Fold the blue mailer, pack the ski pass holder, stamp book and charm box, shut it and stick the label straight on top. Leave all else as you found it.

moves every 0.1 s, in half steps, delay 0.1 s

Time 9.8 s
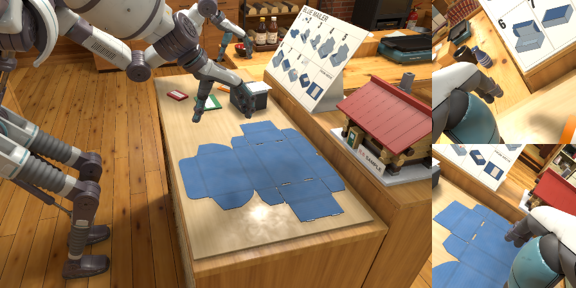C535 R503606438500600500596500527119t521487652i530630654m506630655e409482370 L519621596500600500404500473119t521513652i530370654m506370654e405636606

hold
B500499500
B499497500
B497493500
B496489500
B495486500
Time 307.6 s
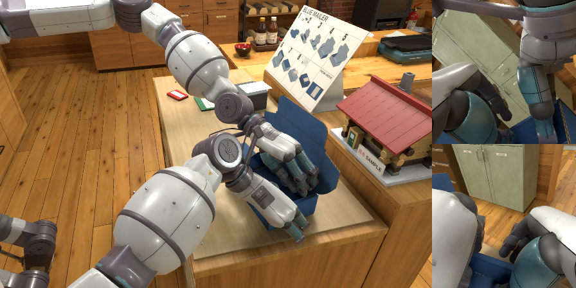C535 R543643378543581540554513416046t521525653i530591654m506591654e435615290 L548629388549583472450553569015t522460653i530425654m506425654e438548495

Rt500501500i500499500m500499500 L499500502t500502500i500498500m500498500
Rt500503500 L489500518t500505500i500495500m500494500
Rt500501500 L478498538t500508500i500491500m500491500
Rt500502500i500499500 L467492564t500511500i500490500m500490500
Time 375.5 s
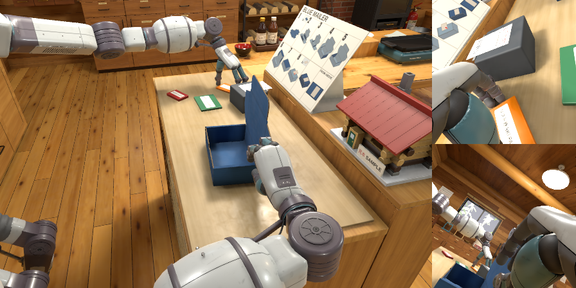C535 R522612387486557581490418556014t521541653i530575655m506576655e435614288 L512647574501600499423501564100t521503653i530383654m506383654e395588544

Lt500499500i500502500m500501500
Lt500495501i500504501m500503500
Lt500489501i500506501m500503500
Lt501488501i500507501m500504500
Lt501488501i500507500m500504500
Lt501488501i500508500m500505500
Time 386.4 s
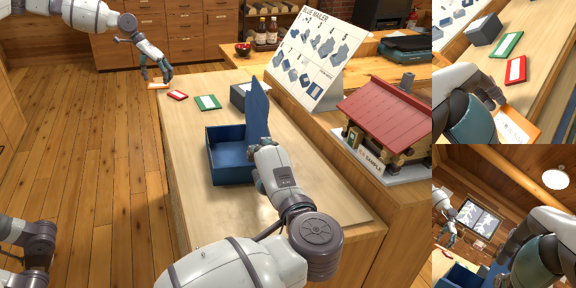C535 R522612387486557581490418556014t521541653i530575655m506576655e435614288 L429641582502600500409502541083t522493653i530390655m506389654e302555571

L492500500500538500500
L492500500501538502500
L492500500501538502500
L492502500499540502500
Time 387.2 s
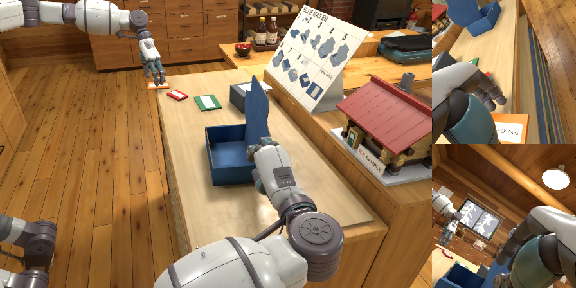C535 R522612387486557581490418556014t521541653i530575655m506576655e435614288 L425641582502600498443502582084t521494653i530390655m506390654e310566571

L494504500501540502500
L494504500501540502500
L494502500501538504500
L492502500501536504500
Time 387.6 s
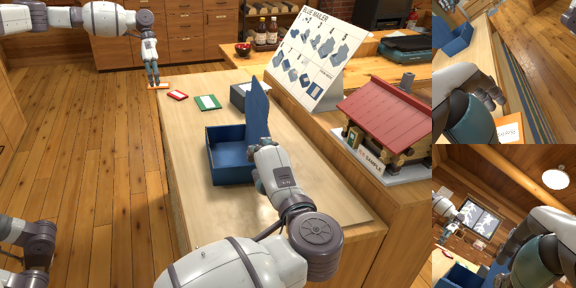C535 R522612387486557581490418556014t521541653i530575655m506576655e435614288 L424641581502600498472503596084t521494653i530390655m506390654e319574571

L496502499501530502500
L496502499501522502500
hold
hold
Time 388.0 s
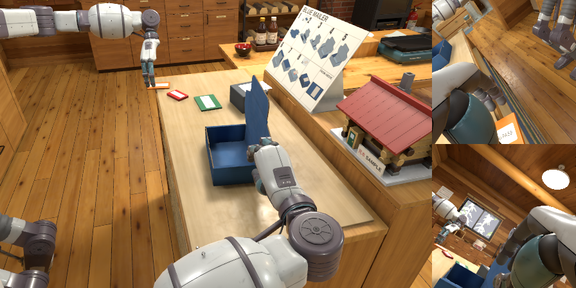C535 R522612387486557581490418556014t521541653i530575655m506576655e435614288 L423642581501600497491503600084t521494653i530390655m506390654e323577570

L500502500
hold
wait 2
L500508500
L502516499500502500500
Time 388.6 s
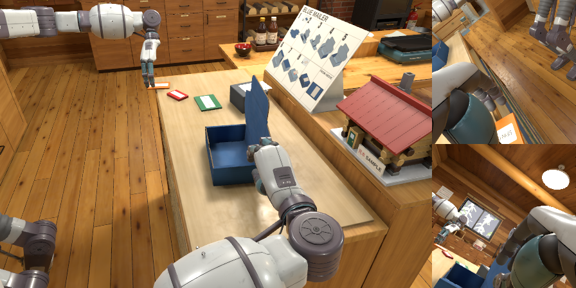C535 R522612387486557581490418556014t521541653i530575655m506576655e435614288 L423642581500600498491502600084t521494653i530390655m506390654e323577570

L502524501
L502528501
L502524499
L502516499
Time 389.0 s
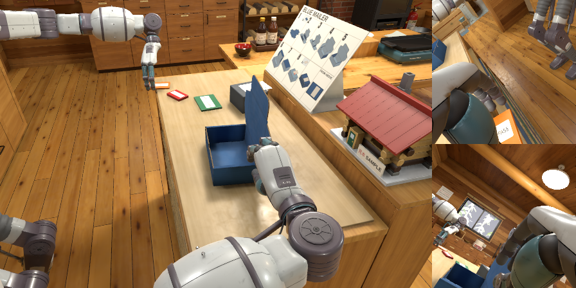C535 R522612387486557581490418556014t521541653i530575655m506576655e435614288 L423647581500600497492503600084t521494653i530390655m506390654e325579570

L500508500502500499500
hold
hold
hold
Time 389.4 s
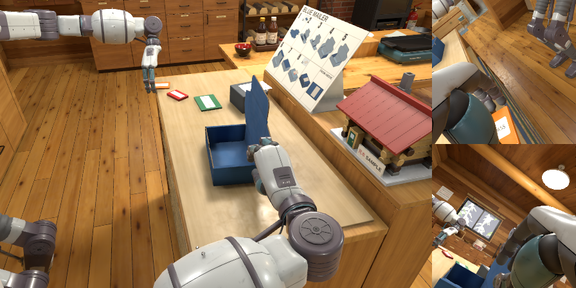C535 R522612387486557581490418556014t521541653i530575655m506576655e435614288 L423648581500600498492502600084t522494653i530390655m506390654e324580570

Lt499496500i500504500m500504500
Lt499492500i500507500m500507500
Lt500489500i500510500m500510500
Lt500488500i500511500m500511500
Lt500499500i500501500m500501500
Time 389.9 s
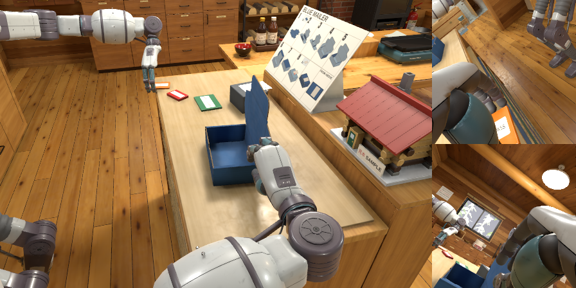C535 R522612387486557581490418556014t521541653i530575655m506576655e435614288 L423648581500600498492502600071t521488653i530397655m506396654e324579570

Lt500497500i500502500m500499500
Lt500491500i500504500m500500499
Lt501486499i500508499m500504499
hold
Lt501486499i500510499m500506500
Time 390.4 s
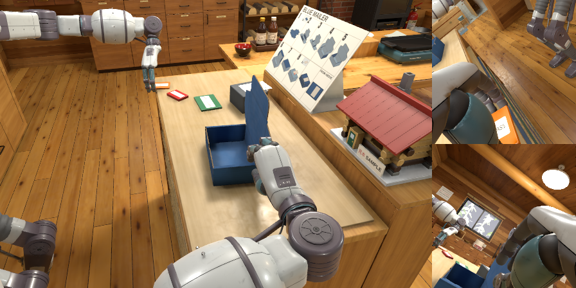C535 R522612387486557581490418556014t521541653i530575655m506576655e435614288 L423648581500600498492502600064t521484653i530400654m506399654e324579570

hold
Lt501486499
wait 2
L500496500
L500492500
L500486500
L502482501
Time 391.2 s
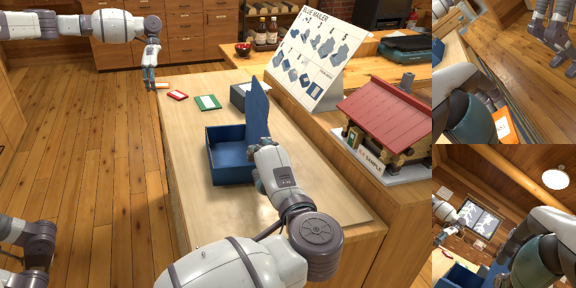C535 R522612387486557581490418556014t521541653i530575655m506576655e435614288 L423647581500600498492502600063t522484653i530401654m506400655e324579570

L511478501
L520480502e520498502
L529482500
L535482498
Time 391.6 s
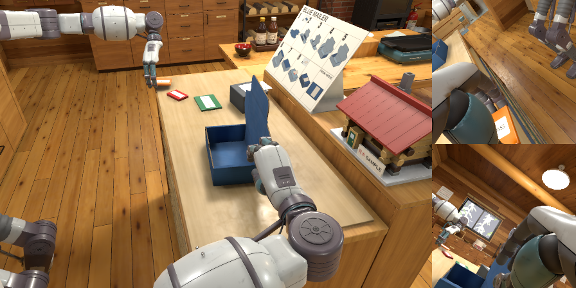C535 R522612387486557581490418556014t521541653i530575655m506576655e435614288 L426643582500600498492502600063t522484653i530401654m506400655e326579570

L536484495
L530490495
L518496497
hold
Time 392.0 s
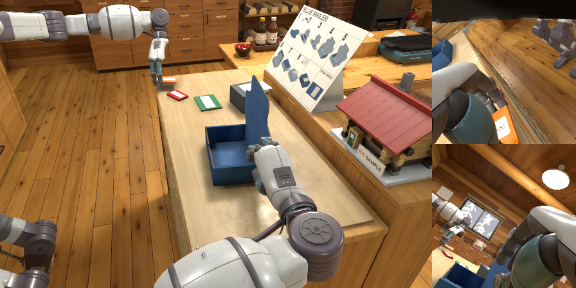C535 R522612387486557581490418556014t521541653i530575655m506576655e435614288 L432640581500600498492502600063t522484653i530401654m506400655e332581569

L500500500
hold
L501498498t501483498i499511499m500506499
L512492486t501480498i499513499m500507499
